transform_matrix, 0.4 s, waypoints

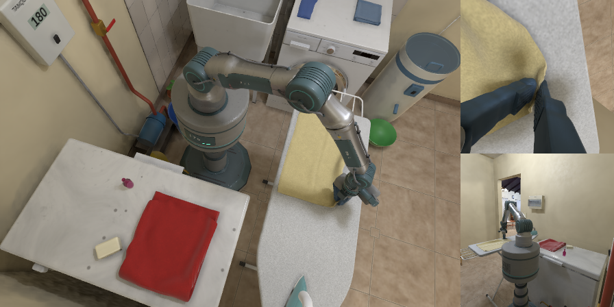R 246 664 41, 12 14 -98, 62 77 18, 4. Camera 620 270 1092, -38 -10 -92, -31 95 2
matrix: -0.780 0.615 0.115 0.246 0.626 0.766 0.145 0.664 0.001 0.185 -0.983 0.041; gripper: 0.004

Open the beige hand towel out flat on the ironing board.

matrix: -0.774 0.628 0.077 0.245 0.633 0.769 0.096 0.663 0.000 0.123 -0.992 0.049; gripper: 0.000
